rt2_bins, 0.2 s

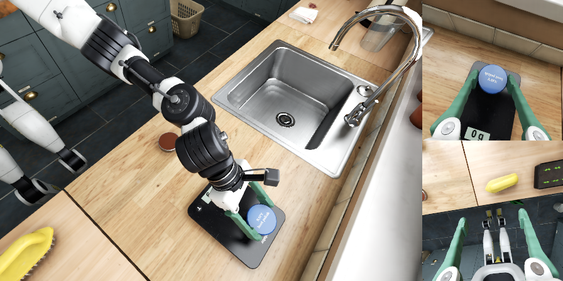R 510 -50 1164, 0 0 -100, 0 -100 0, 124. L 939 298 987, 63 11 -76, 18 -98 0, 68. Camera 896 118 1500, -29 45 -84, 78 62 6

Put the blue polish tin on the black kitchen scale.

0 128 128 128 128 128 128 0 128 134 119 128 128 128 126
